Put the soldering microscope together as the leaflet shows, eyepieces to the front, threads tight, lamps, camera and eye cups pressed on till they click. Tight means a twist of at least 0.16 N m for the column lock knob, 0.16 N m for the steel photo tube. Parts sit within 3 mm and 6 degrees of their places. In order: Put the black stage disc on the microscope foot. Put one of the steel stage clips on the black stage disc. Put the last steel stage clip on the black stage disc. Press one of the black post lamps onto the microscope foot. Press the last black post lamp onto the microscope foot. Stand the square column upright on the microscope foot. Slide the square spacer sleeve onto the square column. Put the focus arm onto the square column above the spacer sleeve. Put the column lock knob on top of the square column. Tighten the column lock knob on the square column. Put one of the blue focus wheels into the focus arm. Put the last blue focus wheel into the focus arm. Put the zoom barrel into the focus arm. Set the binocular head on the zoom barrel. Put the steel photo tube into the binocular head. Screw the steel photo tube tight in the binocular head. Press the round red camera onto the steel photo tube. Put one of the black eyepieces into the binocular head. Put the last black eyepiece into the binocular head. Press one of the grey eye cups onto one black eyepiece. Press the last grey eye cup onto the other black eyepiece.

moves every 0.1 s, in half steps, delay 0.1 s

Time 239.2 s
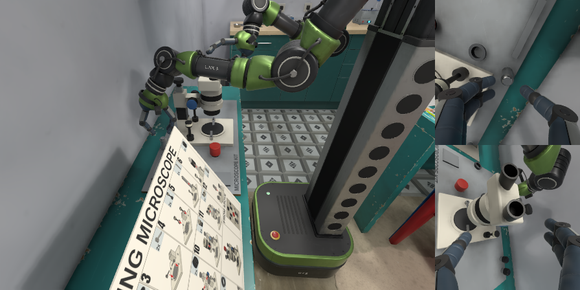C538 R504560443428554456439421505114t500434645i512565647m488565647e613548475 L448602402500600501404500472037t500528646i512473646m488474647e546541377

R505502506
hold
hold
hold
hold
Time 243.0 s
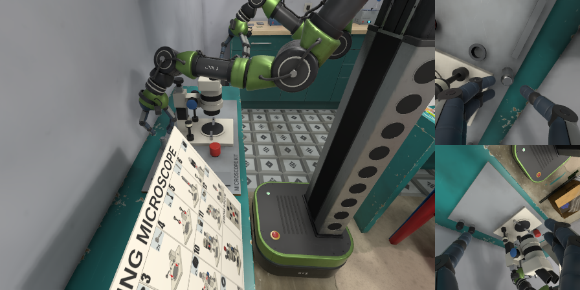C538 R516565486480591465575491434114t500434645i512565647m488565647e613548465 L448602402500600501404500472037t500528646i512473646m488474647e546541377

R506500513514482507500
R504500509511486504500
R505500506508490503500
hold
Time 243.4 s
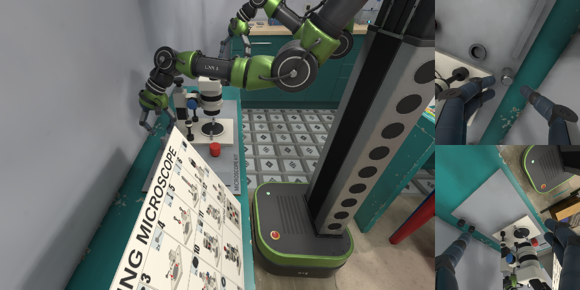C538 R516565489481594470582498443114t500434645i512565647m488565647e614548464 L448602402500600501404500472037t500528646i512473646m488474647e546541377

hold
hold
hold
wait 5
L504508498
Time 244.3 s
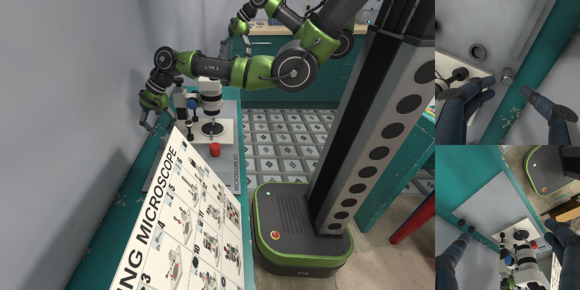C538 R517565490481594472583500445114t500434645i512565647m488565647e614547464 L448602402500600501404500472037t500528646i512473646m488474647e546541377

L504520498498500501500
L501536497
L499544498
L499546498
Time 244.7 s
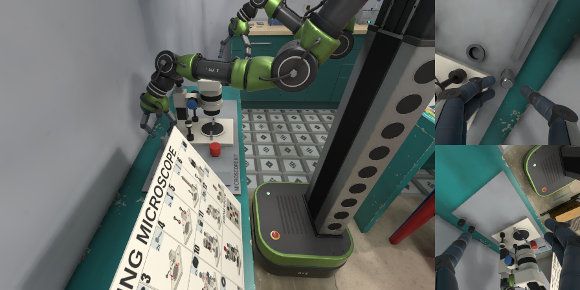C538 R517565490481594472583500445114t500434645i512565647m488565647e614547464 L448605402500600500404500471037t500528646i512473646m488474647e546541378

L500538500
L501528502
L500518500
L500510500
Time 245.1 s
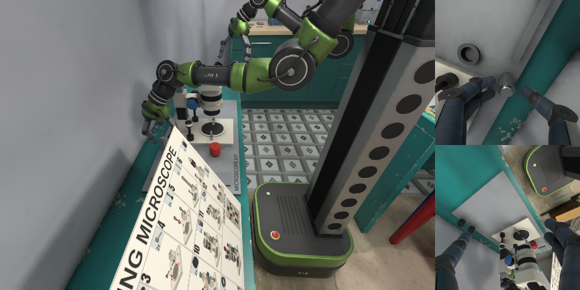C538 R517565490481594472583500445114t500434645i512565647m488565647e614547464 L448611402500600500404500472037t500528646i512473646m488474647e545540378

hold
L502502499
hold
hold
hold
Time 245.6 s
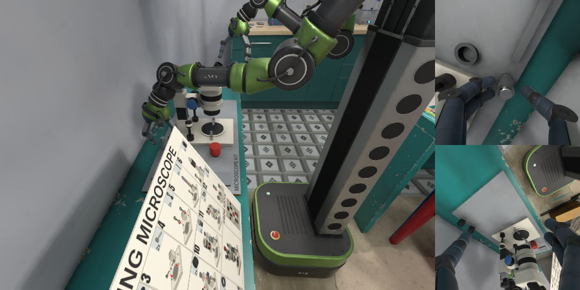C538 R517565490481594472583500445114t500434645i512565647m488565647e614547464 L447613402500600500404500472037t500528646i512473646m488474647e544540378

Rt500509500i500492500m500492500 Lt500492500i500507501m500509500
Rt500513500i500488500m500489500 Lt500488500i500511501m500512500
Rt500512500i500488500m500489500 Lt500488500i500512500m500513500
Rt500505500i500495500m500496500 Lt500494500i500506500m500501500
Rt500504500i500496500m500496500 Lt500497498i500503498m500503498
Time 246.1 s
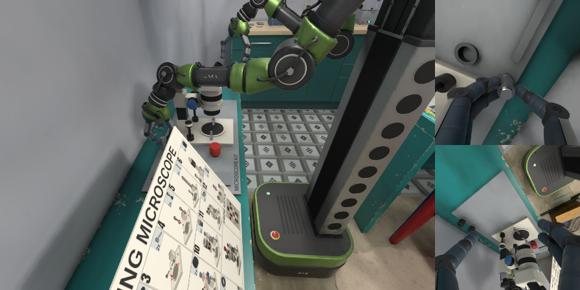C538 R517565490481594472583500445090t500446645i512553647m488555647e614547464 L447612402500600500404500472019t500518646i512482647m488483648e544540378

Rt500501500i500499500m500500499 Lt500492496i500506497m500507497
Rt500506500i500496500m500497500 Lm500508497
Rt500501500i500498500m500497500
R501498493498498501500t500504500i500497500m500496500 L502492499i500507498m500508498
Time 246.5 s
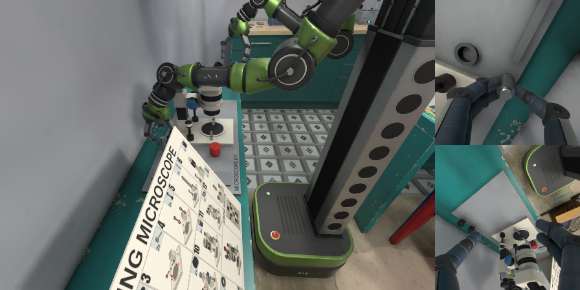C538 R517565490481594472583500445084t500450645i512550647m488553647e614547464 L447613402500600500404500472017t500517645i512482646m488483646e544540378

R497496484495496503500t500498500i500500501m500498500 L502484499
R488496470489492505500i500501500 L504464500
R477494451484486508500t500498500i500501500 L508442503500498500500
R468492433476478509500 L515414508498496501500
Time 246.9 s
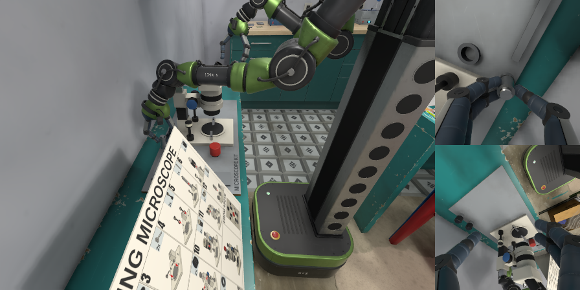C538 R515565487481593468585500447084t500449645i512550647m488550647e614547464 L448610402500600500404500471017t500518645i512483646m488484647e545540378

R461490419470474512500 L527392516498494501500
R457488410467470514500 L542378524498492501500t500491497
R452486403465470515500 L555374531498492501500t500490497i500508498m500508497
R450486400464470513500 L561374535498492501500t500489496i500509497m500510496
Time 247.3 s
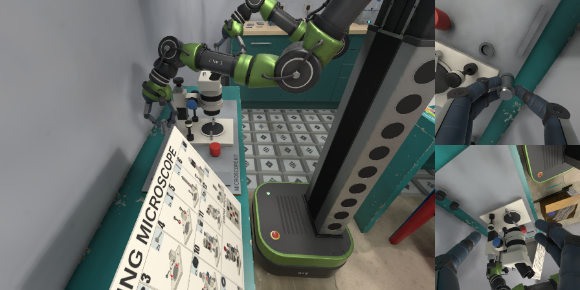C538 R509563474481586452592498460084t500449645i512550647m488550647e611548466 L452593405499600499405499468017t500517645i512483646m488484647e548542378

R449484398464470513500 L566376537498492501500t500488496
R449486398462468514500 L566378537498490501500
R449486398462468514500 L565378538498490501500
R454492403464470513500 L565378538501490502500
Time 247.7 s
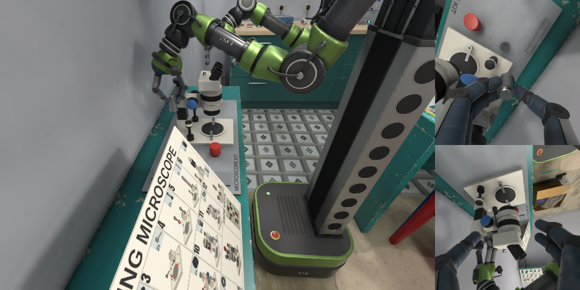C538 R501561458485573433597498477084t500449645i512550647m488550647e605550470 L461574411497600498407497464016t500517645i512483647m488484647e553543380

R457498405466472512500 L565378540501492502500
R467508412471478509500 L566386542503492501500
R479520419481486507500 L569398542
R489528430489492505500 L569418542502494499500
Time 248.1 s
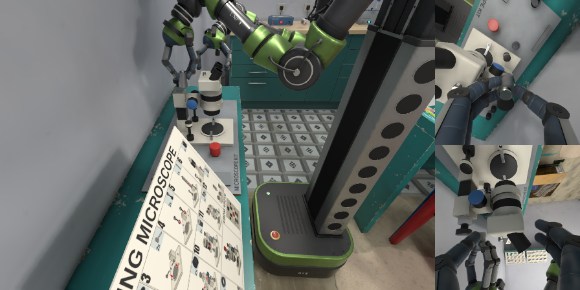C538 R494561443493560420600501491084t500449645i512550647m488550647e599550472 L471555417496600499409496460016t500517645i512483647m488484647e553543383

R494532441 L570438540501494497500
R498528454 L566460535
R500520467 L558480530501496497500
R500512478 L548494521501496497500
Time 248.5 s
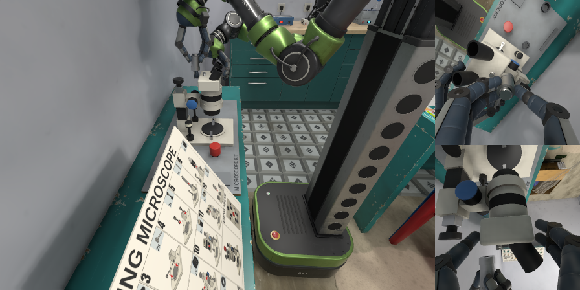C538 R493566434494557418600502494084t500449645i512550647m488550647e598550473 L482546423497600499410496457016t500517645i512483647m488484647e554542388

L536502514
L523504507501498497500
R501500497
L507500501
